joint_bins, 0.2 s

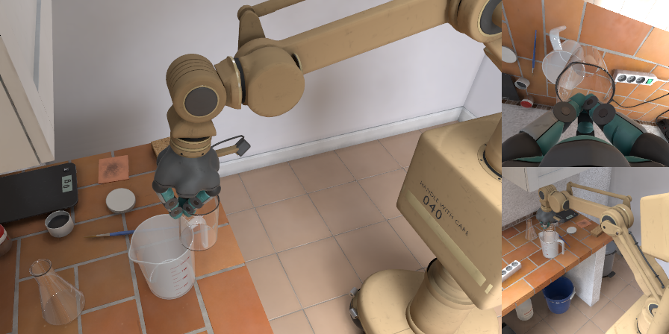R joints 2 51 102 2 80 -77, 781 -19 280, 18 3 -98, 25 96 7, 0, tips 0 -9 119, 7 4 118, -13 7 122. Torso joints 200. Camera 833 453 801, -24 -69 -69, -94 33 0

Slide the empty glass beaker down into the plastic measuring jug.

132 138 119 129 129 121 0 128 128 128 128 128 128 128 128 128 128
